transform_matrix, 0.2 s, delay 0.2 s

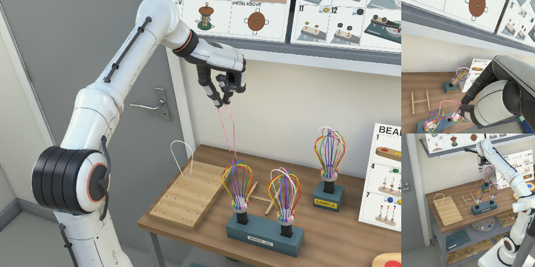R 545 -169 463, 2 2 -100, 50 -87 0, 0, tips 21 54 177, 23 75 178, 9 62 100, -14 57 90, -30 56 81. Base. Camera -477 -362 1098, 79 21 -57, 15 -98 -14
matrix: 0.867 0.498 0.019 0.545 0.498 -0.867 0.016 -0.169 0.024 -0.004 -1.000 0.463; gripper: 0.000; thumb: 0.021 0.054 0.177; index: 0.023 0.075 0.178; middle: 0.009 0.062 0.100; ring: -0.014 0.057 0.090; little: -0.030 0.056 0.081
base: 0.000 0.000 0.000

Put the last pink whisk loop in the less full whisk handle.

matrix: 0.880 0.475 0.015 0.541 0.475 -0.880 0.007 -0.182 0.016 0.001 -1.000 0.458; thumb: 0.022 0.057 0.176; index: 0.024 0.072 0.177; ring: -0.014 0.057 0.089; little: -0.029 0.056 0.081
